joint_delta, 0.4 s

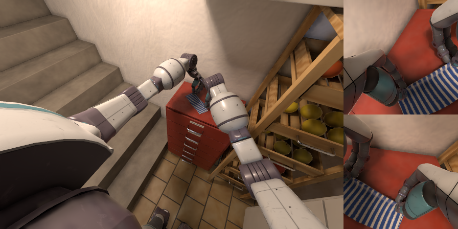R joints 48 1 -44 76 8 -95 74, 733 104 160, -16 21 -97, 83 -50 -24, 0, tips 22 51 153, 30 68 152, 7 60 147. L joints 58 24 -38 58 56 -76 -21, 819 229 158, -26 7 -96, -77 59 25, 0, tips 23 -48 153, 30 -66 152, 7 -60 147. Torso joints 568. Camera 94 36 812, 55 29 -78, 47 -88 0

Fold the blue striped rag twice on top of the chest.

R500500501497501504499500t502512496i499490495m499498499 L501498499496498503498500t501491497i500509496m500502499
